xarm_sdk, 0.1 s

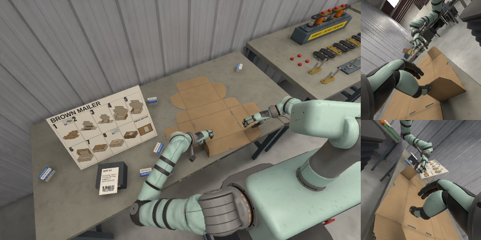R 377 -141 97, 10 31 -94, 25 91 33, 35, tips 16 20 103, 18 67 105, 4 67 105. L 382 103 90, 9 -34 -94, -23 91 -35, 30, tips 17 -25 103, 18 -67 105, 4 -67 105. Base. Camera 26 354 896, 53 -18 -83, -35 -94 -2
right.set_servo_cartesian([376.8, -140.8, 96.9, 160.8, 0.6, 164.2])
right.set_gripper_position(367)
right.move_thumb(16.2, 20.0, 103.4)
right.move_index(17.7, 67.4, 105.1)
right.move_middle(3.5, 67.3, 105.3)
left.set_servo_cartesian([382.4, 102.8, 90.4, -159.4, 0.1, -165.6])
left.set_gripper_position(320)
left.move_thumb(17.4, -24.6, 103.1)
left.move_index(17.7, -67.5, 105.1)
left.move_middle(3.5, -67.4, 105.3)
base.move(0.0, 0.0, 0.0)

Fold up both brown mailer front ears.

right.set_servo_cartesian([377.6, -141.7, 96.7, 160.5, 0.4, 164.2])
right.set_gripper_position(455)
right.move_thumb(13.3, 11.9, 103.9)
right.move_index(17.6, 67.6, 105.2)
left.set_servo_cartesian([382.8, 101.5, 90.7, -159.4, 0.4, -165.6])
left.set_gripper_position(470)
left.move_thumb(13.4, -8.6, 105.1)
left.move_index(17.6, -67.7, 105.1)
base.move(-0.2, -0.1, 0.0)
